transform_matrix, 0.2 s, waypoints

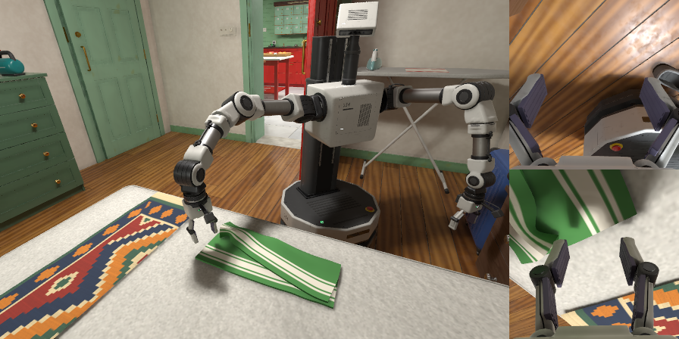R 431 -776 578, -2 7 -100, 27 -96 -8, 55. L 563 248 407, 0 0 -100, 0 -100 0, 96. Camera 1101 -828 1122, -85 29 -45, 33 94 -3
right matrix: 0.964 0.267 -0.017 0.431 0.267 -0.961 0.074 -0.776 0.003 -0.076 -0.997 0.578; gripper: 0.055
left matrix: 1.000 0.000 0.000 0.563 0.000 -1.000 0.003 0.248 0.000 -0.003 -1.000 0.407; gripper: 0.096

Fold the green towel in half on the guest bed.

right matrix: 0.963 0.268 -0.018 0.426 0.268 -0.961 0.073 -0.765 0.003 -0.075 -0.997 0.558
left matrix: 1.000 0.001 -0.001 0.563 0.001 -1.000 0.003 0.248 -0.001 -0.003 -1.000 0.407
